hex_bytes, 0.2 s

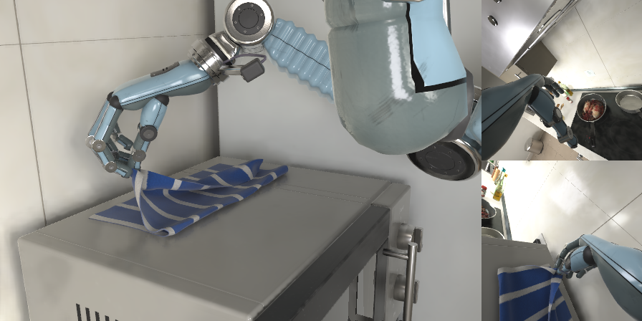R -153 179 634, -6 100 5, -98 -5 -18, 0, tips 15 86 124, 24 95 127, 5 96 128, -11 90 123, -28 93 106. L -43 4 56, 0 100 0, 97 0 22, 108, tips 16 -23 126, 25 -155 127, 7 -155 127, -11 -156 122, -28 -156 103. Camera 1523, -1 27 96, 100 2 0

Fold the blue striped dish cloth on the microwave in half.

7C88918F07DF8126A8FFF800800800800800800800800800800800800800800800800800800800800800000800800800800800800800800800800800800800800800
